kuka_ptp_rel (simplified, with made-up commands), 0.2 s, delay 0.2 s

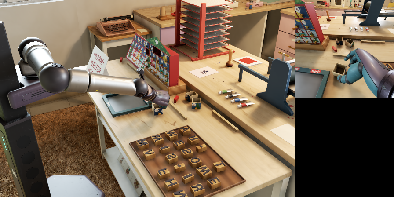R joints 102 89 68 92 -55 24 6, 469 -349 66, 29 50 -82, 86 -51 -1, 38, tips 15 10 124, 15 83 125, 6 43 74, -10 40 66, -21 39 60. Torso joints 746. Base. Camera -396 -1256 788, 58 66 -49, 74 -67 -3

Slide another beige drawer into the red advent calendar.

PTP_REL {A1 -0.09, A2 0.68, A3 -0.43, A4 -0.26, A5 -0.23, A6 -0.38, A7 -0.41}
GRIP(37.6)
